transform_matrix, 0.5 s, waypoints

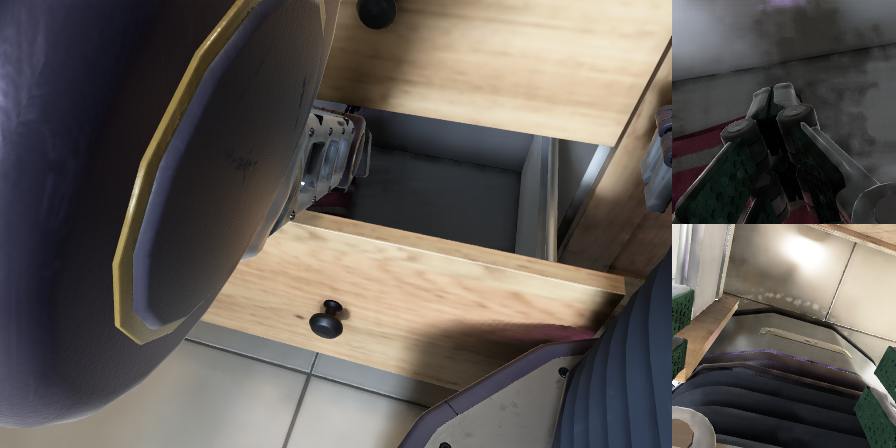R 347 53 346, 0 0 -100, 0 -100 0, 112. L 547 416 141, 71 10 -69, 15 -99 0, 0. Camera 26 261 616, 62 21 -75, 29 -96 -2
right matrix: 1.000 0.000 -0.002 0.347 0.000 -1.000 -0.003 0.053 -0.002 0.003 -1.000 0.346; gripper: 0.112
left matrix: 0.684 0.147 0.715 0.547 0.103 -0.989 0.104 0.416 0.722 0.002 -0.691 0.141; gripper: 0.000

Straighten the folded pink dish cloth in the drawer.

right matrix: 1.000 0.001 -0.001 0.347 0.001 -1.000 -0.001 0.053 -0.001 0.001 -1.000 0.346
left matrix: 0.744 0.034 0.668 0.523 0.028 -0.999 0.019 0.440 0.668 0.005 -0.744 0.146
